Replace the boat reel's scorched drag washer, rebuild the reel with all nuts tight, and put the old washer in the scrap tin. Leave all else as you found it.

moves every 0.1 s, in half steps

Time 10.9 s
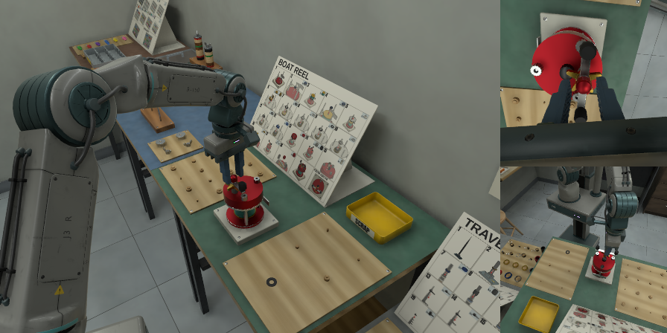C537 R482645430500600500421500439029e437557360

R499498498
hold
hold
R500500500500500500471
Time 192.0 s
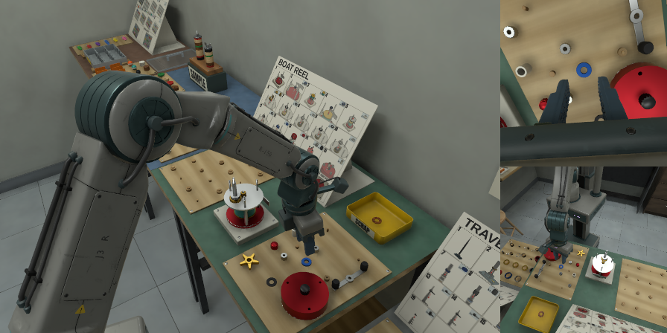C537 R519667393511599504530500405033e460553348

R427496453496518515500
R436498459495516513500
R448502469496512511500
R459508475497510508500
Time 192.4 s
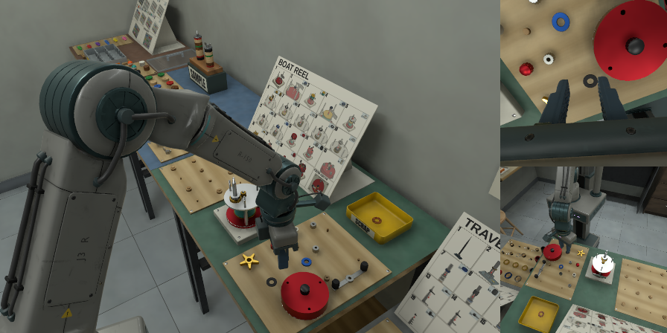C537 R506667385503600501519500402033e455548343

R474516482498508505500
R483522488
R491528495e503510516
R497528499e507512519
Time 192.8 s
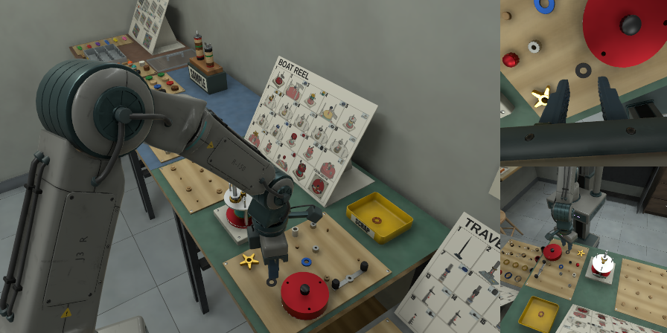C537 R502671382500600500515500401033e455548344

R500526500e508512516
R500518500e507510510
R500510500
hold
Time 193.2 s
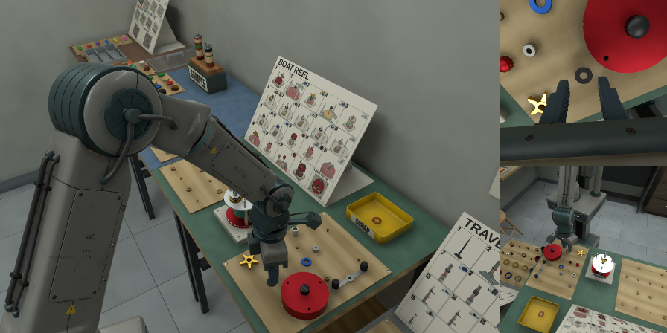C537 R502675382500600500515500401033e456550346

hold
hold
R499514498501500502505
R499530498
R500534500
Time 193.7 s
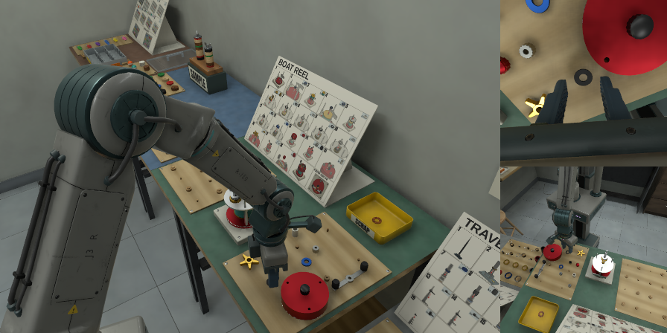C537 R502678382499600500515500401038e457552347

R500526500500500500497
R500516500
R500512500
hold
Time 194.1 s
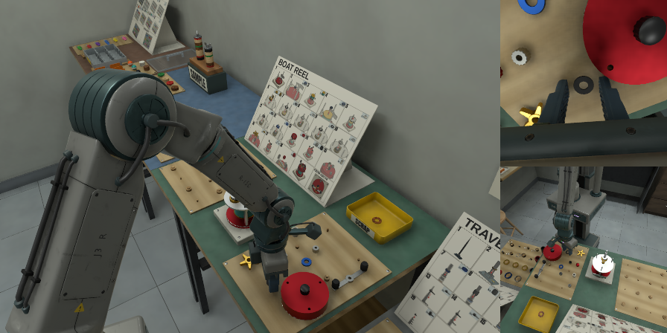C537 R502682382499600500515500401035e459554349

hold
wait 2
R499502498500500500479
hold
hold
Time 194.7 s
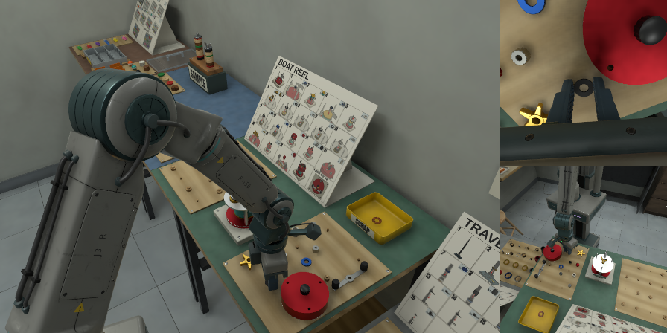C537 R502682382500600500515501401022e459554349

hold
R500496500
R500484500
R501466502
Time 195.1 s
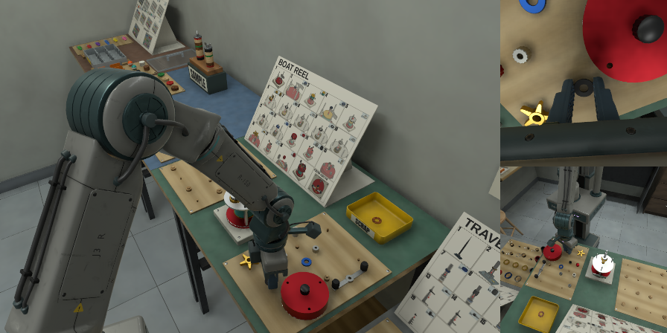C537 R502680382500600500515500401022e459553349

R501452502
R500456500
hold
R502494499
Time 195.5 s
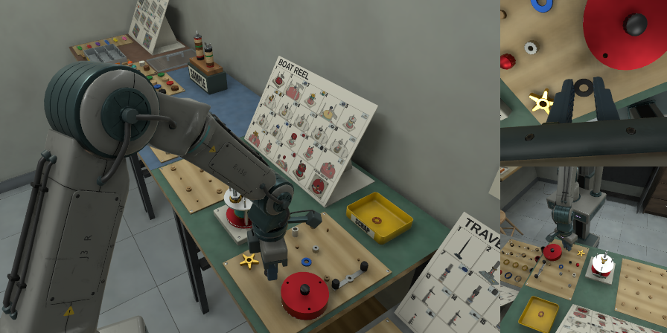C537 R502673382500600500515500401022e456549345

hold
hold
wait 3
R500492500
R498480501
